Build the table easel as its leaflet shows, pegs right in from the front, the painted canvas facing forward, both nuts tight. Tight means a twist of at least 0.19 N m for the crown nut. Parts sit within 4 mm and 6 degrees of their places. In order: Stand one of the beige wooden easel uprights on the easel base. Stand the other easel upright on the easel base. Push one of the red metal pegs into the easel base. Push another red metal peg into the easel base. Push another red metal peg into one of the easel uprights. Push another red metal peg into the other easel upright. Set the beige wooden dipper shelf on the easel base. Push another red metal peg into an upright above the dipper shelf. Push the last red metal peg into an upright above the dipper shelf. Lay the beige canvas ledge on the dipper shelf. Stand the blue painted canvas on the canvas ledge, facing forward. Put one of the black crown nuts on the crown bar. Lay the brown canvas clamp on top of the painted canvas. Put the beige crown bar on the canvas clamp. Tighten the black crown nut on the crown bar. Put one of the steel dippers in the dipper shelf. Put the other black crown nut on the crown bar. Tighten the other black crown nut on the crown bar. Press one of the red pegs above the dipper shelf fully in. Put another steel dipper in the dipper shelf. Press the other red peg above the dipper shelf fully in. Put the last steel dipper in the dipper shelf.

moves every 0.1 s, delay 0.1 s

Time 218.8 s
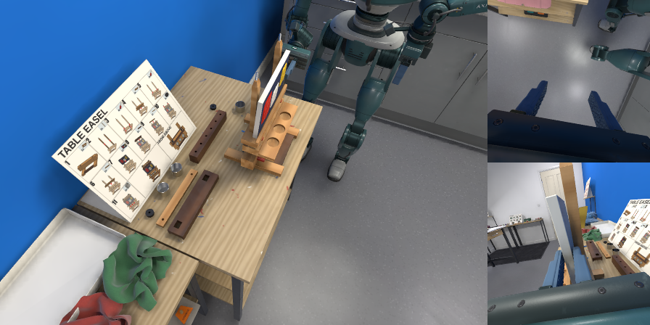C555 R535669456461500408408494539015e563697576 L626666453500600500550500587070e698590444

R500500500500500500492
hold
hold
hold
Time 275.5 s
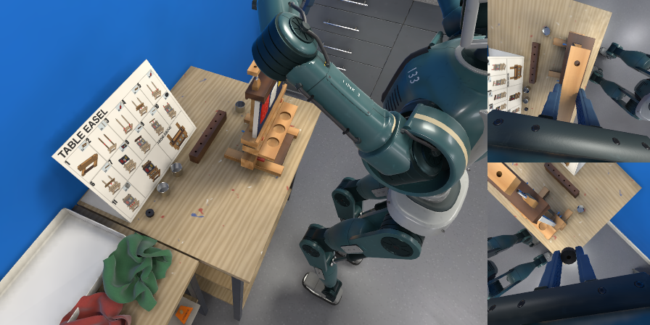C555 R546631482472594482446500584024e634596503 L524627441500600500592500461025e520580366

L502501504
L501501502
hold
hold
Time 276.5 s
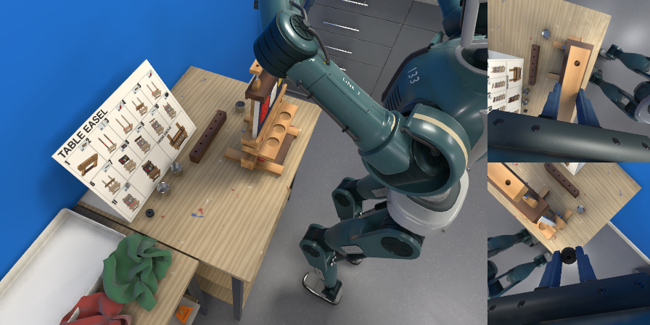C555 R546631482472594482446500584024e634596503 L525629443500600501592500461025e520580368

L500503500
L500503500
L500503500
L500503500
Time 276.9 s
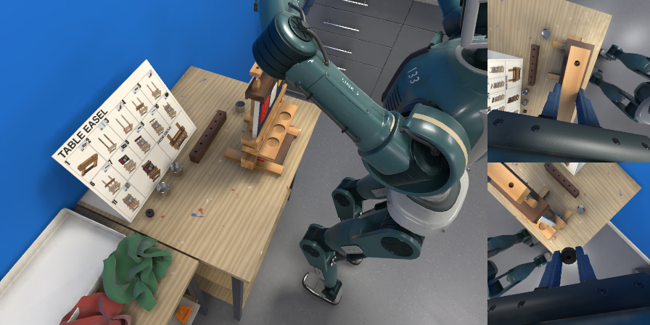C555 R546631482472594482446500584024e634596503 L525630443500600501592500461025e520581368

L500503500
L500502500
L500502500
L500503500
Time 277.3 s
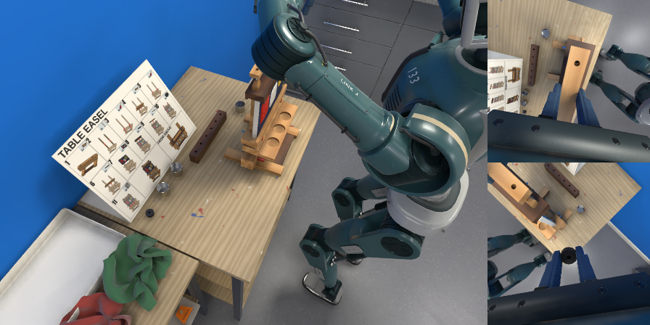C555 R546631482472594482446500584024e634596503 L525631443500600501592500461025e519581368

L500503500
L500504500
L500504500
L500505499
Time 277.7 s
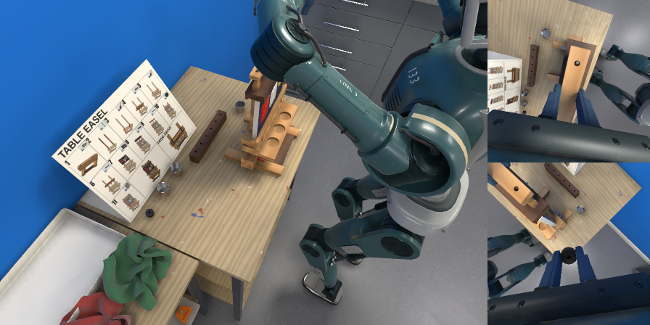C555 R546631482472594482446500584024e634596503 L525633443500600501592500461025e519582368

L500505499
L500505500
L500505500
L500504500
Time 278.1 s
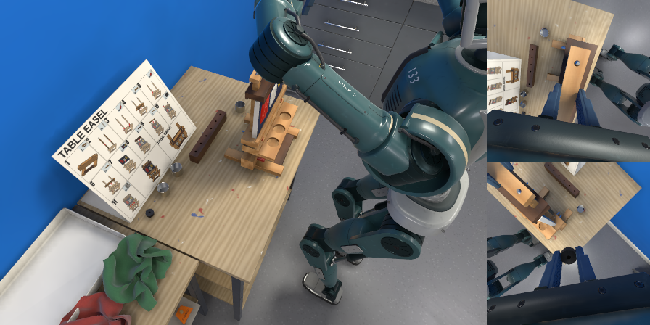C555 R546631482472594482446500584024e634596503 L525635443500600501592500461025e518583368

L500503500
L500502500e502497501
L500502500
hold
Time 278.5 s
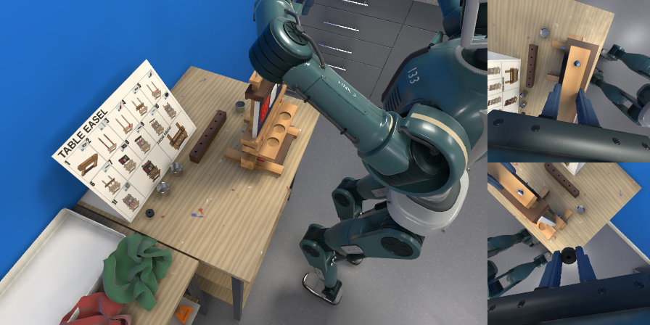C555 R546631482472594482446500584024e634596503 L525636443500600500592500461025e518583368

hold
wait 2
L500501501500500500515
hold
L500500500
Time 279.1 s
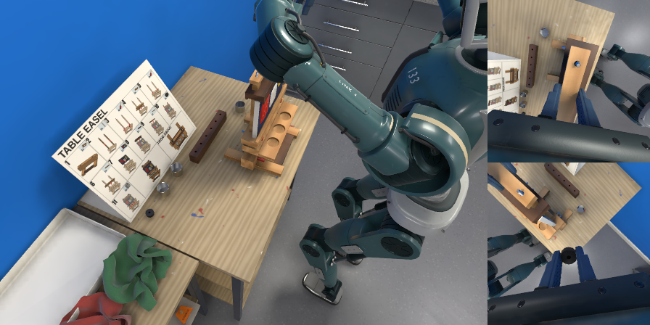C555 R546631482472594482446500584024e634596503 L525636444500600500592500461031e519582368

L500498500
L500493499
L500487499
L498482494
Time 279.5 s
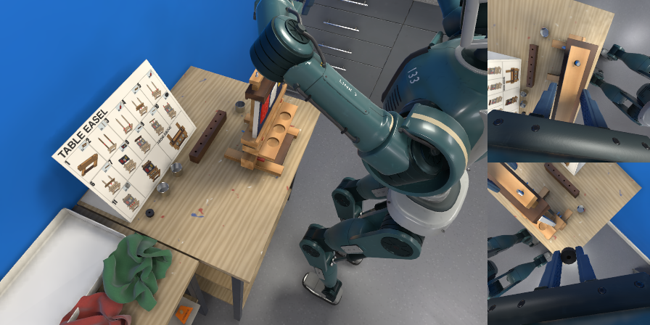C555 R546631482472594482446500584024e634596503 L525634443500600500592500461040e519582368

L495480487
L490482476
L484487465e492494466
L480492458e490497458
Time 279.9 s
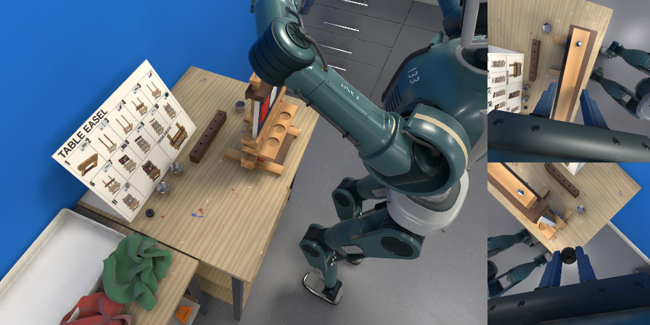C555 R546631482472594482446500584024e634596503 L520626433500600500592500461040e517579358

L478498455e489503455
R499500499500499499500 L477503453e490508454
R497499496501498499500 L476506452e492511454
R495497492502496498500 L476507453e494512455
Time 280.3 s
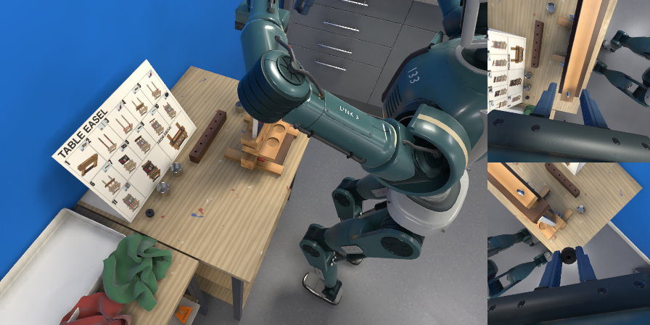C555 R546631482473595482445500583024e634596503 L512626416500600501592500461040e514581343

R493494488504494496500 L476507454e497513457
R490493484505493495500 L477510456e499516459
R488492482506492494500 L478513457e501518462
R488491481506492494500 L480519459e502520464
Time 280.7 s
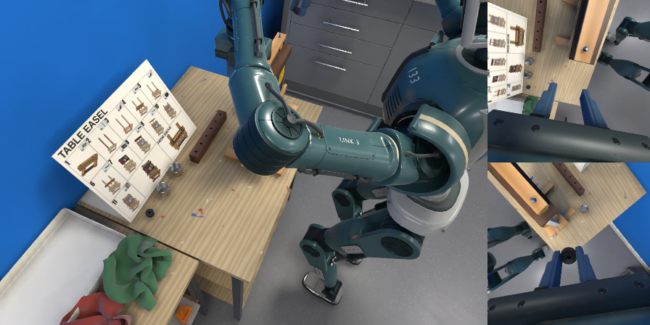C555 R543629476480597486437499578024e627593500 L502630396500600501592500461040e512587324

R488490480505492494500 L483527462e503522466
R488490480505492494500 L486534465e503524468
R487492480505492494500 L487538468e505525471
R488494482505493495500 L487539469e507524473
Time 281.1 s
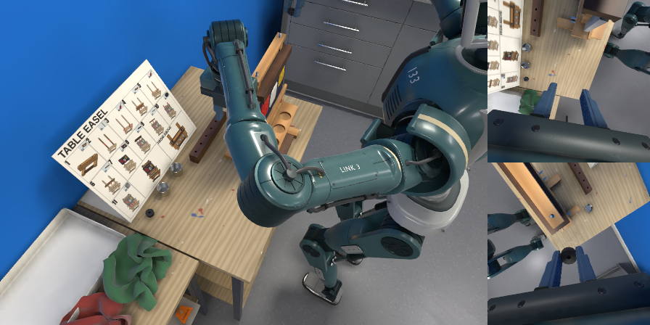C555 R537624468491599492428499570024e615587492 L495643380500600501592500461040e513596309

R490497484504494496500 L486539468e508524474
R491498485503495498500 L487537469
R491501485502496498500 L488536471
R492502486502497498500 L490529476
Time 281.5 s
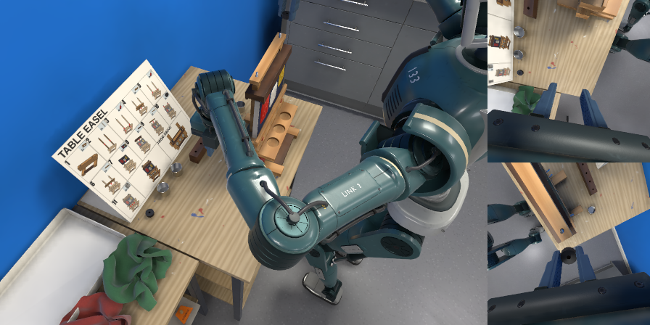C555 R533623460497600497422500563024e606585484 L489660366500600500592500461040e517607297

R493502487502498498500 L493519483
R495501489502498499500 L496511490
R497501493501498499500
R498501497
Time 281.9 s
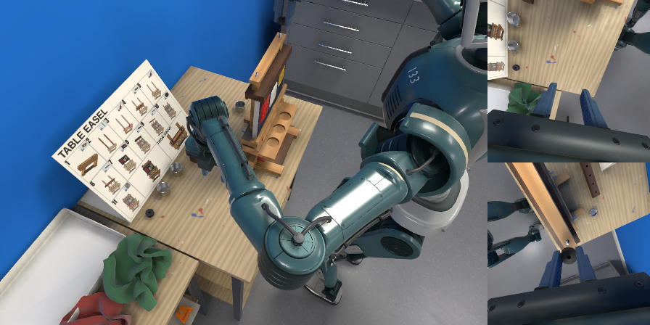C555 R530624455500600500420500560024e600585479 L486667360500600500592500461040e520612292

hold
hold
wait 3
R500502500
R500504499
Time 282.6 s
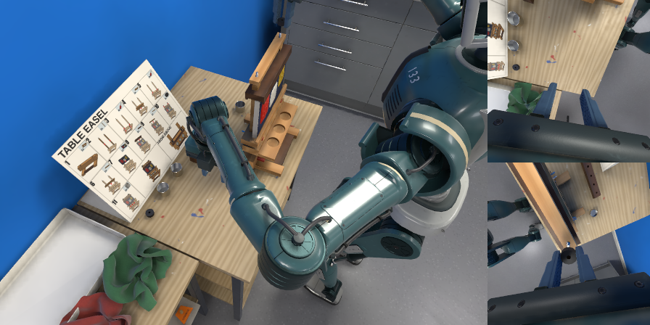C555 R530624455500600500420500560024e600585479 L486667360500600500592500461040e520612292

R500505499
R500505500
R499506500
R499506500
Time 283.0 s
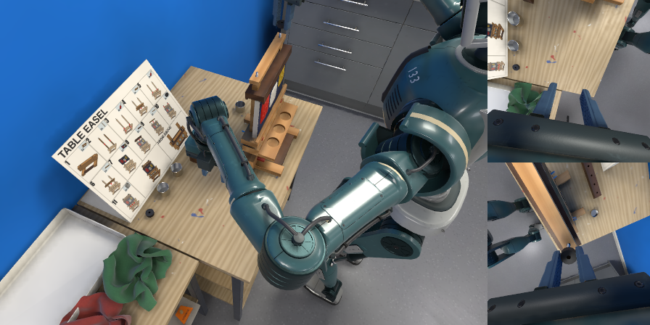C555 R530626455500600500420500560024e599586479 L486667360500600500592500461040e520612292

R500506499
R501505500
R501504500
R500503500
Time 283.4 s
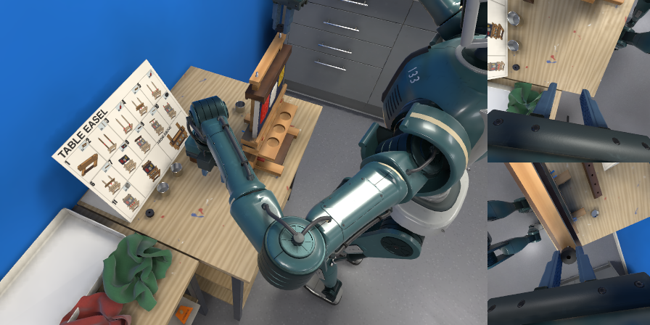C555 R530629454500600500420500560024e599587480 L486667360500600500592500461040e520612292

hold
R500501500
R500501500
R500502500
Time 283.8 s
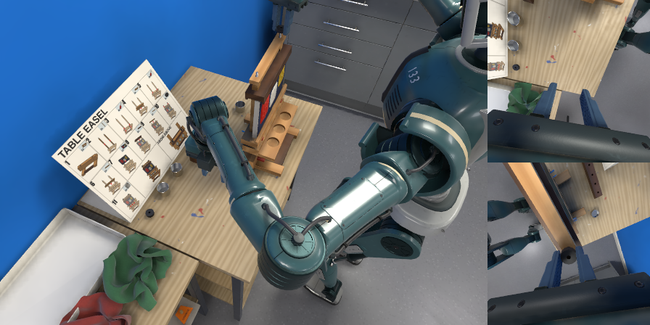C555 R530630454500600500420500560024e599587480 L486667360500600500592500461040e520612292

hold
R500501500
R500501500
R500502500
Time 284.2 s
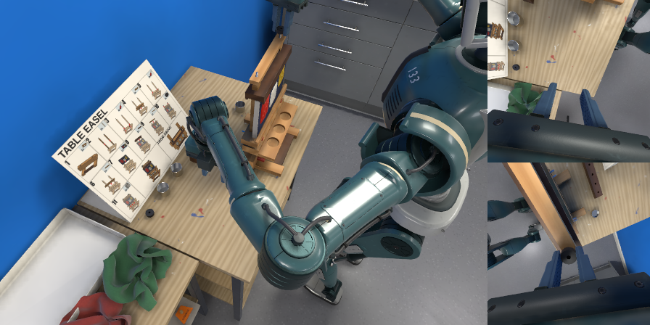C555 R530630454500600500420500560024e599588480 L486667360500600500592500461040e520612292

R500502500
R500502500
hold
R500501500
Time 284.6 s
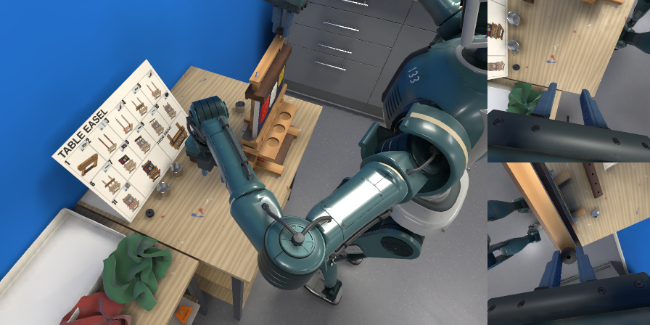C555 R530631454500600500420500560024e599588481 L486667360500600500592500461040e520612292

R500501500
R500502500
hold
Re501497499
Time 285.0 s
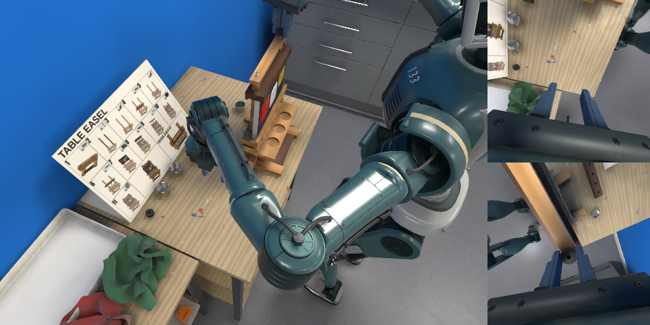C555 R530632454500600500420500560024e599588481 L486667360500600500592500461040e520612292

R500500500
hold
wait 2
R500501500
hold
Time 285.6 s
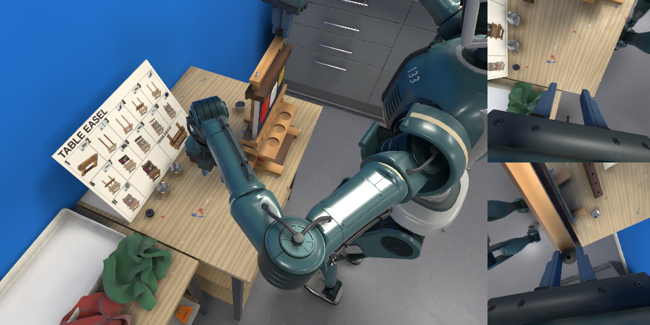C555 R530632454500600499420500560024e600587481 L486667360500600500592500461040e520612292

R500501500
hold
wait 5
R500500500500500500515
R500500500500500500507
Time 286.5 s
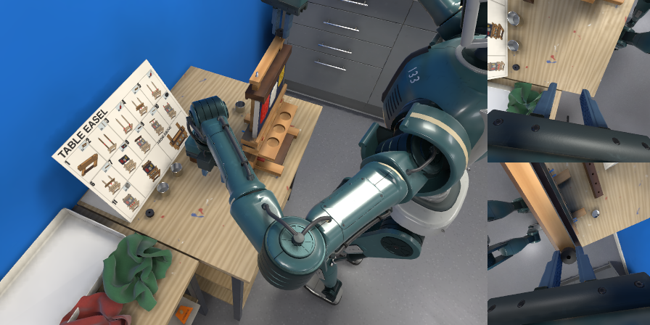C555 R530632454500600500420500560024e600588481 L486667360500600500592500461040e520612292

hold
hold
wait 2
R500499499
hold
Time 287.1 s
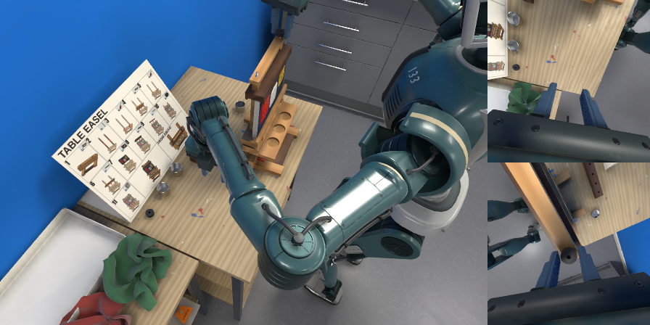C555 R530632454500600500420500560031e600588481 L486667360500600500592500461040e520612292

hold
hold
R500500500500500500494
hold
hold
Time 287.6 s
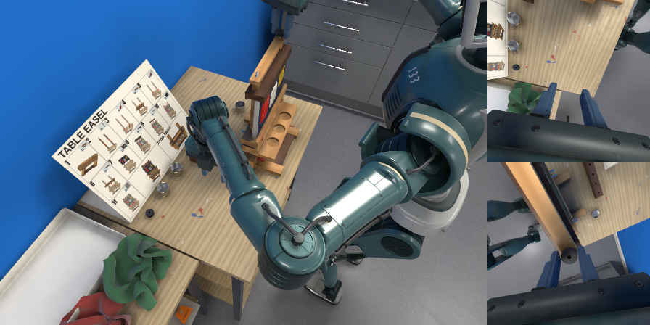C555 R530632454500600500420500560025e600587481 L486667360500600500592500461040e520612292

R500500500500500500494
hold
hold
hold
R500500500500500500504
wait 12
R501500500500502500500
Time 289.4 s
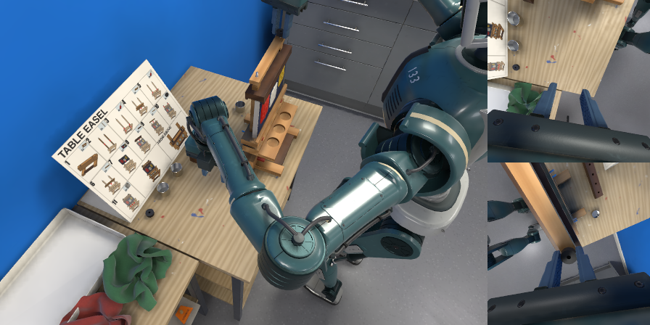C555 R530632454500600500420500560024e599587480 L486667360500600500592500461040e520612292

R501500500500508500500
R500500500500513500500
R500500500500515500500
R500500500500515500500
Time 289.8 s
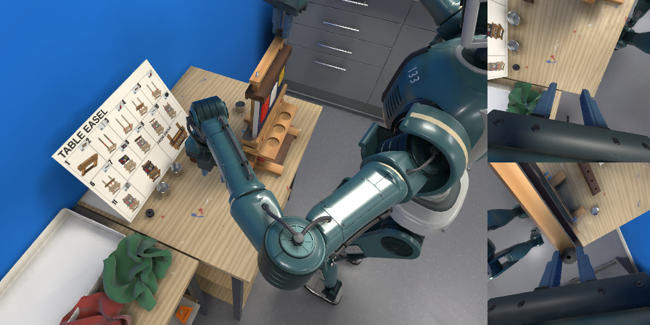C555 R530632454500600500429500570024e600587481 L486667360500600500592500461040e520612292

R500500500500515500500
R500500500500516500500
R500500500500516500500
R500500499500515500500
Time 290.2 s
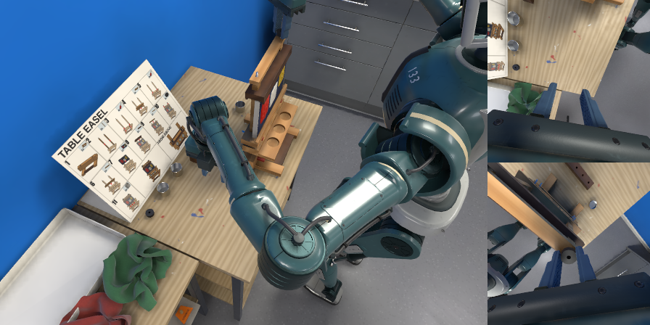C555 R530632454500600499447500585024e600587480 L486667360500600500592500461040e520612292

R500500499500515500500
R501500500500515500500
R501500500500515500500
R500500500500516500500
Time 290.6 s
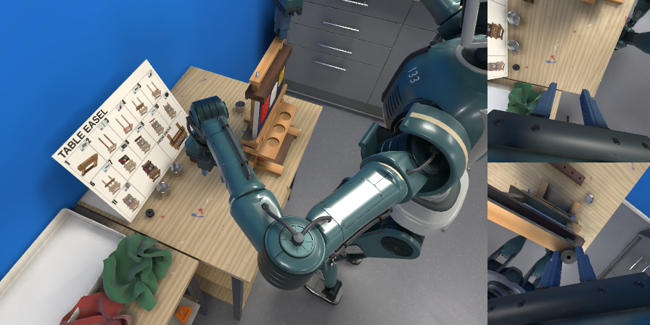C555 R530632454500600499468500595024e600586480 L486667360500600500592500461040e520612292

R500500500500516499500
R500500500500515499500
R500500500500515500500
R500500500500515500500
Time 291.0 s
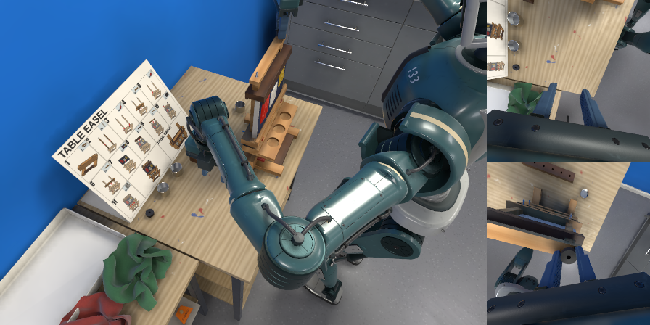C555 R530632454500600500491500600024e600586480 L486667360500600500592500461040e520612292

R501500500500515500500
R501500500500514500500
hold
R500500500500502500500
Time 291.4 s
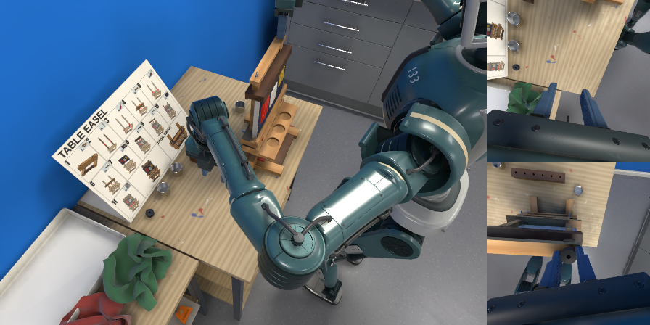C555 R530632454500600500511500599024e600585480 L486667360500600500592500461040e520612292

hold
hold
R500500500500504500500
R500500500500518500500
R500500500500531500500
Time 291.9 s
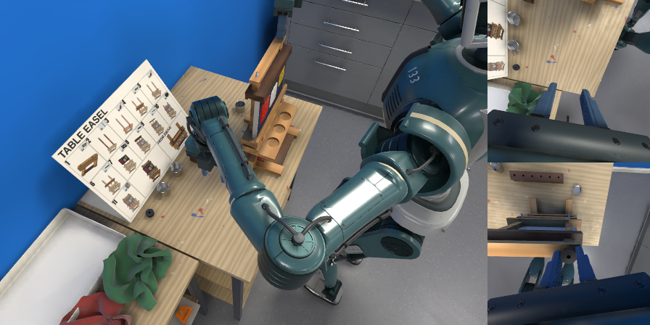C555 R530632454500600500518500598023e600585479 L486667360500600500592500461040e520612292

R500500500500535500500
R500500500500536500500
R500500500500536500500
R500500499500536500500
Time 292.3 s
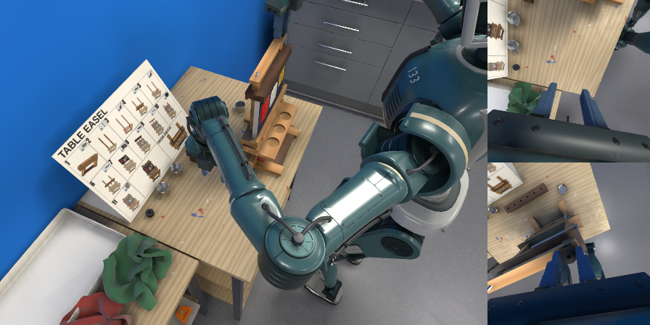C555 R529632454500600499565501576023e601584479 L486667360500600500592500461040e520612292

R501500499501536500500
R501500500501536500500
R500500500500536500500
R500500500500536499500
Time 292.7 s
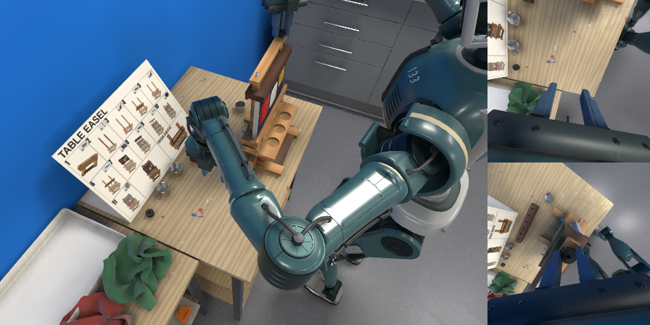C555 R530632454499600500595501532024e601582478 L486667360500600500592500461040e520612292

R500500500500536499500
R500500500500536500500
R501500500500536500500
R500500500500536500500
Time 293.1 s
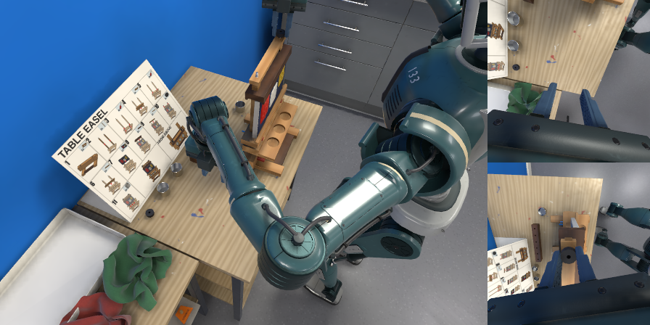C555 R530632454499600500598501478023e601580477 L486667360500600500592500461040e520612292

R500500500500534500500
R500500500500528499500
R500500500500523499500
R500500500500520500500
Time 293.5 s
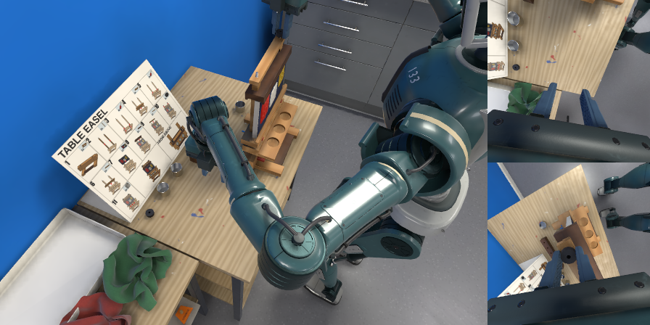C555 R530632455500600500578500437024e602579476 L486667360500600500592500461040e520612292

R501500500500520500500
R501500500500516500500
R500500500500508500500
hold
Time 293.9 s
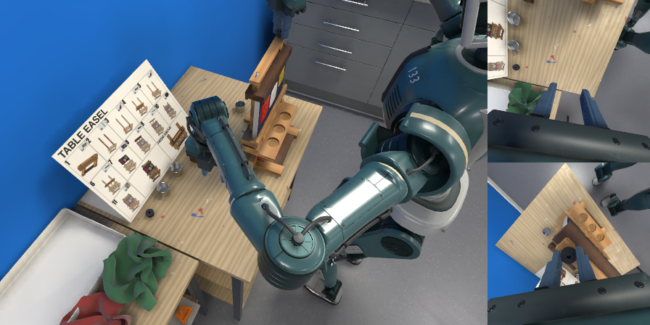C555 R530632454499600500559500419023e602578475 L486667360500600500592500461040e520612292

hold
R500500500500500500514
hold
hold
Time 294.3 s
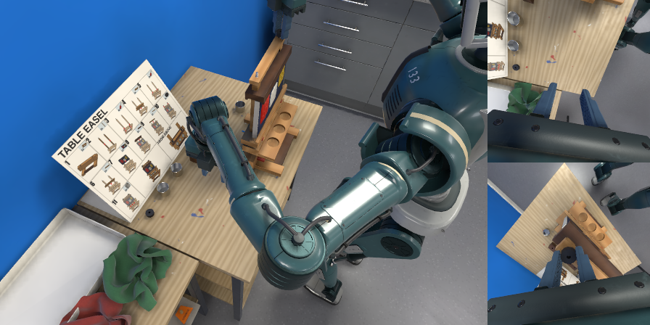C555 R530632455500600500558500419028e602578475 L486667360500600500592500461040e520612292

hold
hold
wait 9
R500500500500495500500
R500500500500483500500
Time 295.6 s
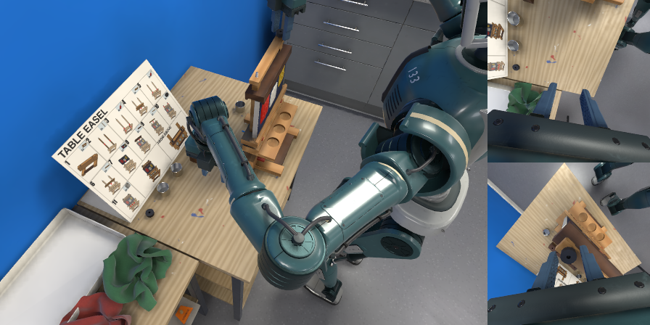C555 R530632454500600500561500421037e602578475 L486667360500600500592500461040e520612292

R500500500500473500500
R500500500500470500500
R500500500500469500500
R500500500500469500500
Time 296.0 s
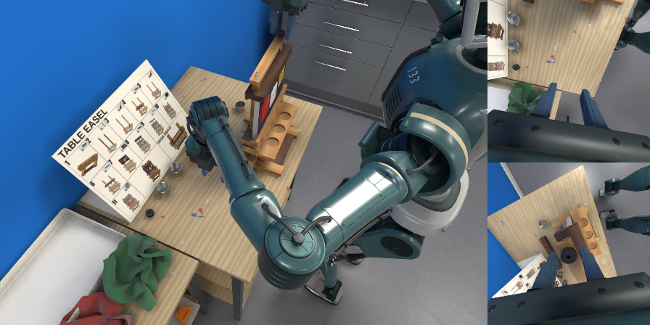C555 R530632454499600500585500448037e602580477 L486667360500600500592500461040e520612292

R500500501500470500500
R500500500500470500500
R500500500500469500500
R500500500500469500500
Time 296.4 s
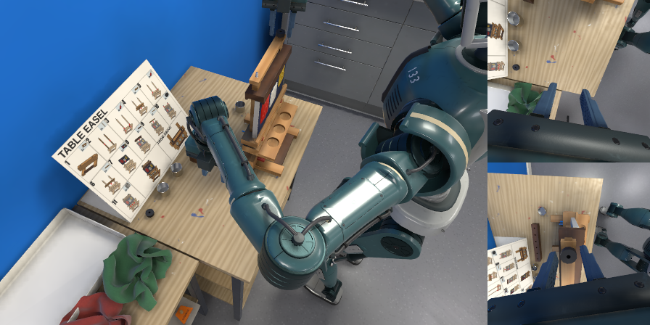C555 R529632454499600500600501492037e601583479 L486667360500600500592500461040e520612292

R500500500500469500500
R500500500500469500500
R500501500500469500500
R500500500500470500500
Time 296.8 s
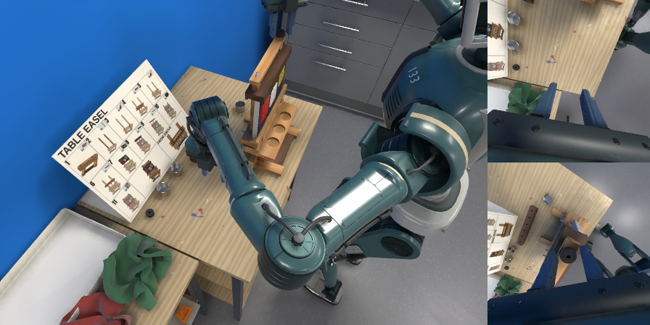C555 R530632454500600499593501538037e600586480 L486667360500600500592500461040e520612292

R500500500500470500500
R500500500500469500500
R500500500500469500500
R500500500500469500500
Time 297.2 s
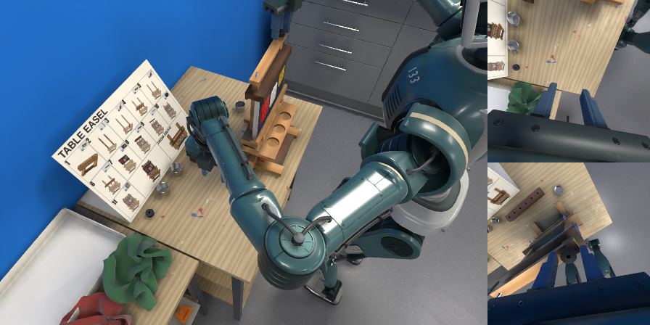C555 R529632454500600499566501575037e599589481 L486667360500600500592500461040e520612292

R500500500500469500500
R500500500500469500500
R500500500500469500500
R500501500500470500500
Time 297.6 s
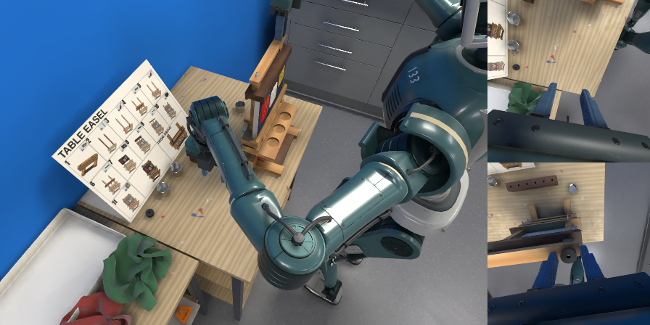C555 R530632454500600499525501597037e598592482 L486667360500600500592500461040e520612292

R500500500501470500500
R500500500501469500500
R500500499500469500500
R500500500500469500500
